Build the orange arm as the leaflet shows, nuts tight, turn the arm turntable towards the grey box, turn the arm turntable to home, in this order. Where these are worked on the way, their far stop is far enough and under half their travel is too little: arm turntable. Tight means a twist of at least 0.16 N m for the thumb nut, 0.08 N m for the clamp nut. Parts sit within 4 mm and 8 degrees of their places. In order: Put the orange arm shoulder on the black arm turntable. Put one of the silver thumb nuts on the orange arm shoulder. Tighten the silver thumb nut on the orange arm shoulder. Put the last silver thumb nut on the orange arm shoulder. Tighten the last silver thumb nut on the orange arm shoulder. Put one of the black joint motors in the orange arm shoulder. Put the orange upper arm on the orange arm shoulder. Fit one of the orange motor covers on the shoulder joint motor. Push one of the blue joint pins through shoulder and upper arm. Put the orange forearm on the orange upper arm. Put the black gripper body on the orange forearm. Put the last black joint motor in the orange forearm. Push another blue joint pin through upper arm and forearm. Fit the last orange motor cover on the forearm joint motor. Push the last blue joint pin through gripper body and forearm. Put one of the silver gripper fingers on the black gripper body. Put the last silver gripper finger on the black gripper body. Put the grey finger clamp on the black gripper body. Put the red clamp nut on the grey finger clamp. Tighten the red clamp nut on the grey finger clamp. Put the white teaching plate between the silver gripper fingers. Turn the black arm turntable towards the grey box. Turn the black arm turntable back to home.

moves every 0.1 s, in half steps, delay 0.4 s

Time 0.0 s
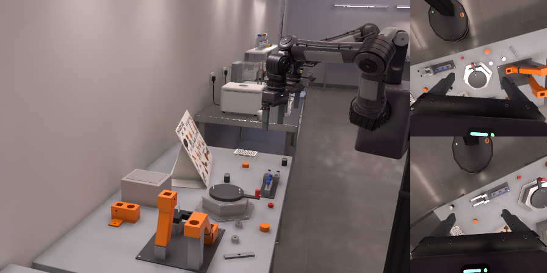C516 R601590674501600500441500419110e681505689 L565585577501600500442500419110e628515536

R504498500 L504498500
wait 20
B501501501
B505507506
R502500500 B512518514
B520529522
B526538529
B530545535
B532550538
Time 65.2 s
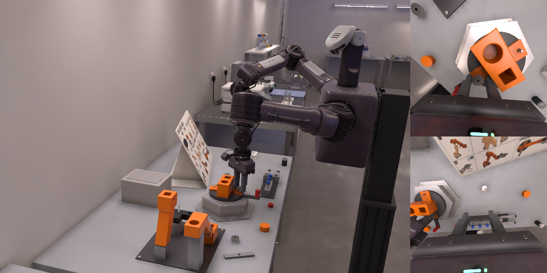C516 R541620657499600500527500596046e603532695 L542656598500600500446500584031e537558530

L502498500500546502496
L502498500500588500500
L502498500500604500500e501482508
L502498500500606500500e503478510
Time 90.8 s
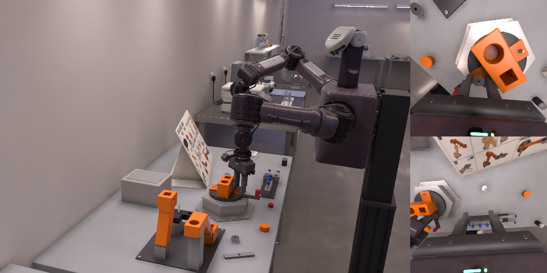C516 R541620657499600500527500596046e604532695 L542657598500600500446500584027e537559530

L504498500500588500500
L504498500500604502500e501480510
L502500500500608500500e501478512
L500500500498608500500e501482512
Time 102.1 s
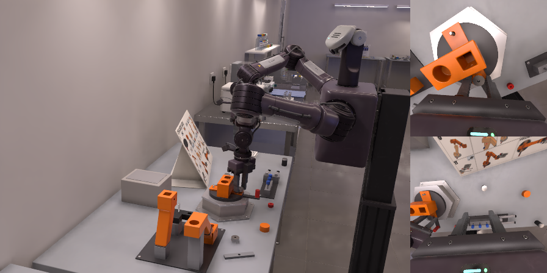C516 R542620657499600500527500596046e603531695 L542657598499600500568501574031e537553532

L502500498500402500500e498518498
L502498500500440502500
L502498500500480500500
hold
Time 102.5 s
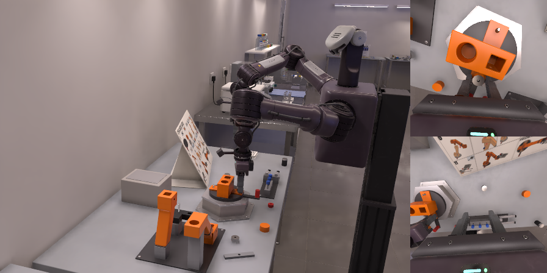C516 R541620657499600500527500596046e603532695 L542657598499600500491500600031e537557531

L502500498500500500491
hold
hold
hold
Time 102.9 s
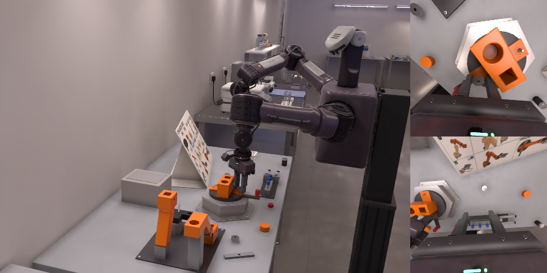C516 R541620657499600500527500596046e604532695 L542657598500600500446500584031e537559530

hold
hold
L502498500500508500500
L502498500500546500496
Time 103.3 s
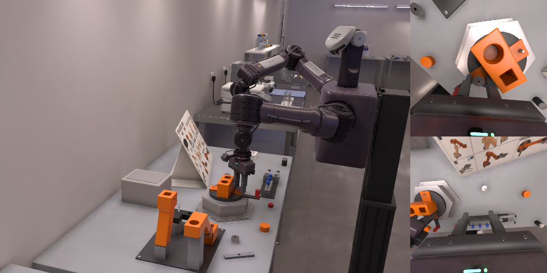C516 R541620657499600500527500596046e604532695 L542657598500600500446500584031e537559530

L504498500500588500500
L504498500500606502500e501480510
L502498500500608502500e501478510
L502498500500608500500e501480510
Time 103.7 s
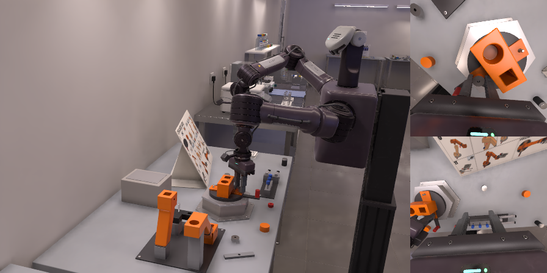C516 R541620657499600500527500596046e603532695 L542657598500600500448500585026e537559530

L502498500500608500500e503482508
L500498500500608500500e503482510
L502498498498600500503e503482510
L502498498500562500500
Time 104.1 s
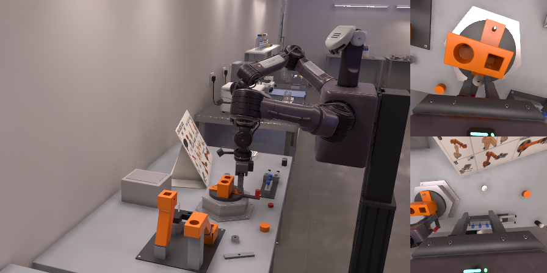C516 R541620657499600500527500596046e603531695 L542657598499600499519501598026e537555531

L502498498500522500500
hold
L502500500500492500500
L502500500500454500500
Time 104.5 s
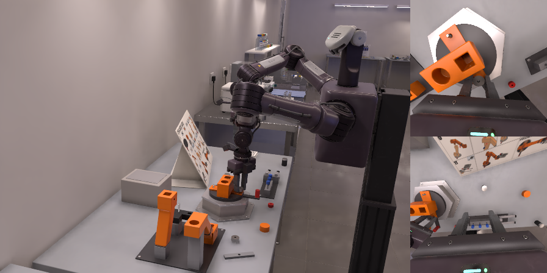C516 R541620657499600500527500596046e603532695 L542657598499600500584501555026e538551533

L502498500500414500500
L502498500500396500500e496518496
L502500498500392500500e496516498
L502498500500392500500e496518496
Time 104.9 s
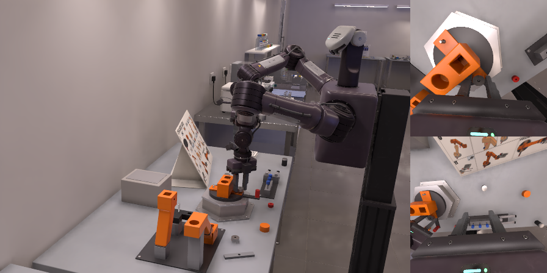C516 R542620657499600500527500596046e603532695 L542657598499600500588500548031e538551533

L502498500500394500500e496520496
L502500500500394502500e496520496
L502500498500402502500e498518498
L502498498500440500500e498510500
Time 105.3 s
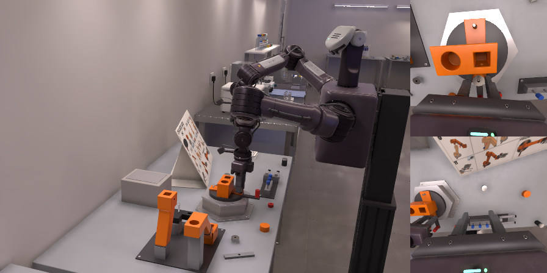C516 R541620657499600500527500596046e603532695 L542657598499600500532500595031e537554531

L502498500500480500500
L502500500500496500500
L502500500500500500492
L502498500
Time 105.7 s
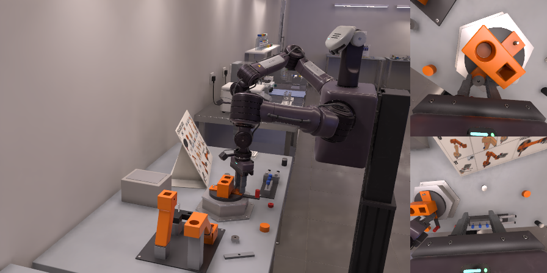C516 R542621657499600500527500596046e604532695 L542657598499600500454500589031e537559530

hold
hold
L502498500500508500500
L502498500500546500500
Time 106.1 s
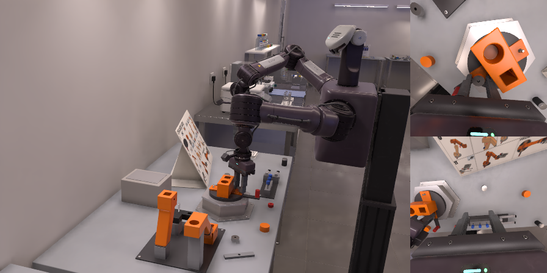C516 R541621657499600500527500596046e603531695 L542657598499600499446500584031e536559530

L502498500500588500496
L502498500500606500500e503482508
L502498500500608500500e503478510
L502498500500608500495e501480510
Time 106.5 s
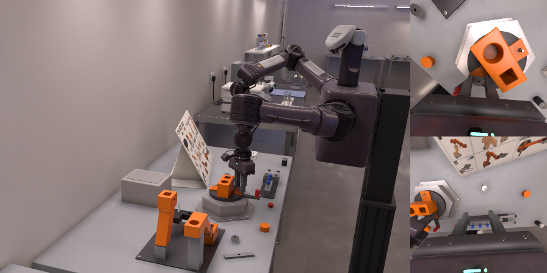C516 R542620657499600500527500596046e603531695 L542657598500600499448500585026e536559530

L502500500500608500500e501482510
L502500500500608500500e503482510
L502498500500600500504e503482510
L502498498500562500500
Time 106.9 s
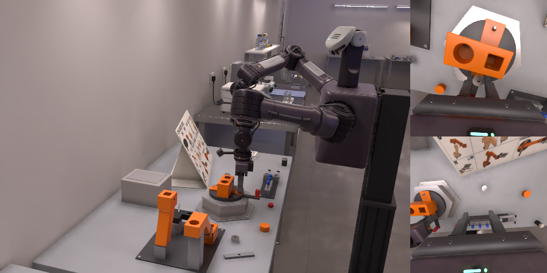C516 R542621657499600500527500596046e604532695 L542657598499600500519500598026e537555531

hold
L502498498500504502500
hold
L502500500500500500500
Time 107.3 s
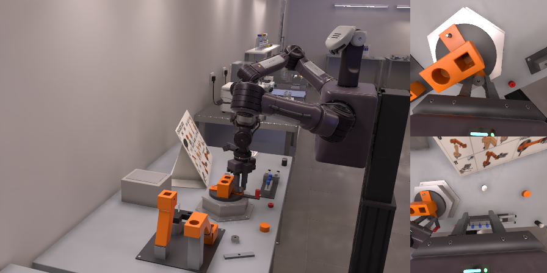C516 R542620657499600500527500596046e603532695 L542657598500600500584500554026e538551533

hold
hold
hold
L502498500500454500500
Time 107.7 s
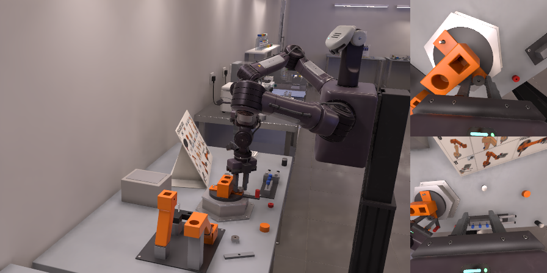C516 R542620657499600500527500596046e603531695 L542657598499600500589501546032e538550533

L502498500500408500500
L502498498500394500500
L502498498500394500500e498516494
L502498500500394500500e498514496
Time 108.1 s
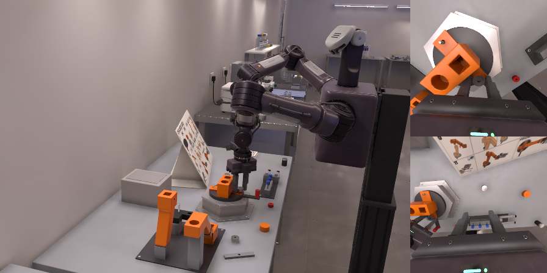C516 R541620657499600500527500596046e603531695 L542657598499600500586501551032e538550533

L502498500500392502500e496518496
L502500500500392502500e496518498
L502500500500400500500e496516498
L502498500500440500500
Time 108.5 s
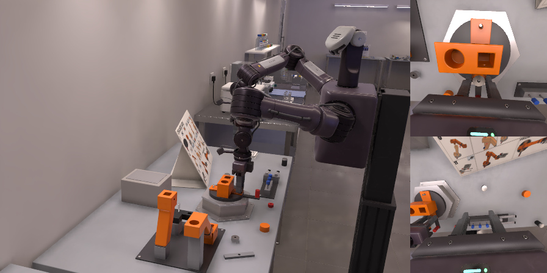C516 R541621657499600500527500596046e604532695 L542657598500600500523500597032e537555531

L502498498500480500500
hold
L502500500500500500491
hold
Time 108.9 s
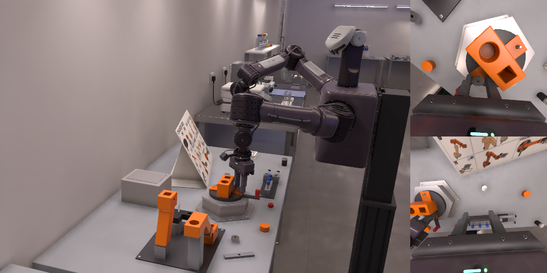C516 R541620657499600500527500596046e603532695 L542657598500600499449500586032e537558530

hold
hold
L502498500500508500500
L502498500500548500500
L502498500500588500496
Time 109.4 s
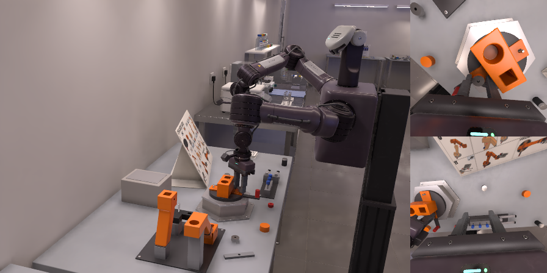C516 R542621657499600500527500596046e603532695 L542657598500600499446500584032e536559530

L502498500500604500500e501482508
L504498500500608500500e503478508
L504498500500608500496e503480510
L504498500500608500500e501482510
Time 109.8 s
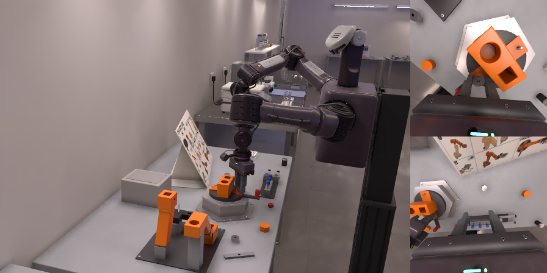C516 R541620657499600500527500596046e603532695 L542657598500600499460501592027e536558530

L502498500500608500500e501480510
L502498500500602500504
L502498500500564502500
L502498500500514502500
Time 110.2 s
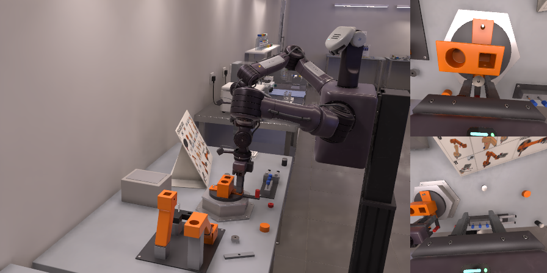C516 R542621657499600500527500596046e604532695 L542657598499600500538500592027e537554532

L502498498500456500500
L502498498500412500500
L500500500500396500500e496518498
L502500498500394500500e496516498
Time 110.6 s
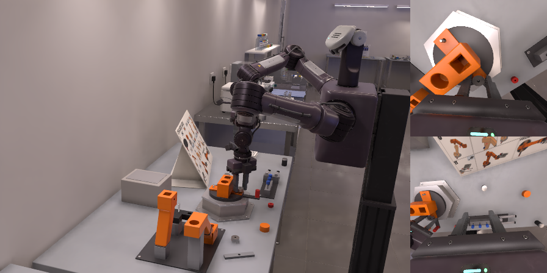C516 R542621657499600500527500596046e603532695 L542657598499600501588501547032e538551533

L502498500500392500500e496518496
L502500500500392500500e496520496
L502500500500394500500e496520496
L502498500500402500500e498516496
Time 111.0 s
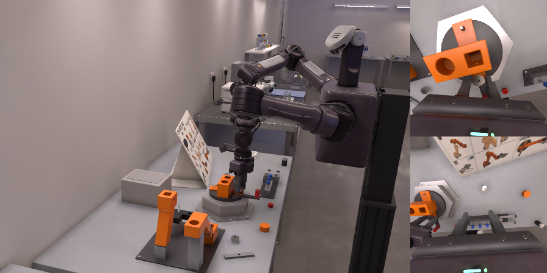C516 R541621657499600500527500596046e603532695 L542657598499600500551501586032e537554532

L502498498500440500500
L502498498500480500500
hold
L504500500500500500491
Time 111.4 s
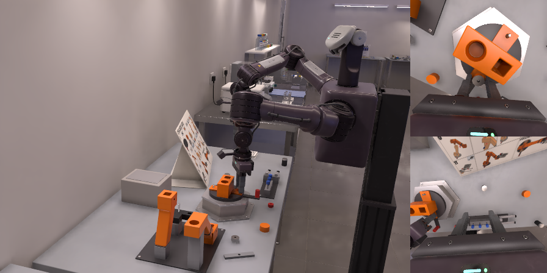C516 R541620657499600500527500596046e603531695 L542657598500600500471500596032e536558530

hold
hold
hold
hold
hold
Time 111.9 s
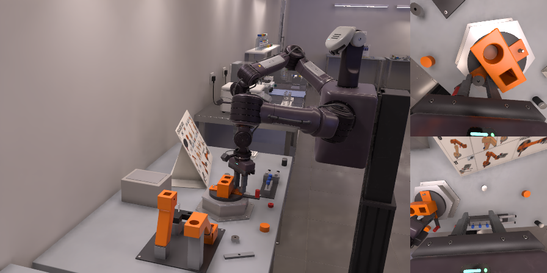C516 R542620657499600500527500596046e604532695 L542657598500600500446500584032e537559530

L502498500500508502496
L502498500500546502500
L502498500500588500500
L502498500500606500500e501482510
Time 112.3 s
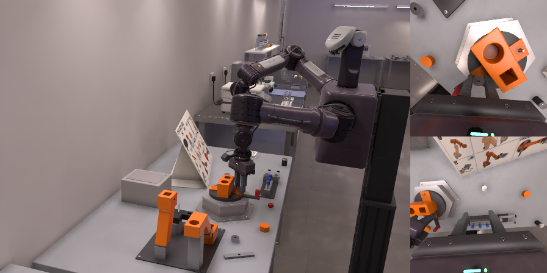C516 R541620657499600500527500596046e604532695 L542657598500600500446500584026e537559530

L502498500500608500500e501478512
L502498500500608500496e501480510
L502498500500608500500e503482510
L502498500500608500500e503482510
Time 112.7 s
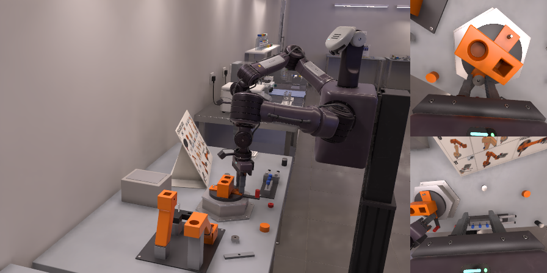C516 R542620657499600500527500596046e604532695 L542657598499600500488500599027e537558530

L502498500500602500503e503484510
L502498500500562502500
L502498500500520502500
hold
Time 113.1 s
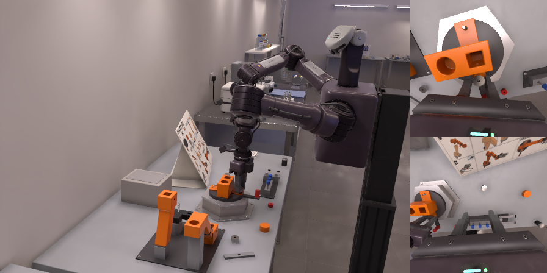C516 R542621657499600500527500596046e603532695 L542657598499600500565500576027e537553532

L500500498
hold
hold
L504498500500454500500
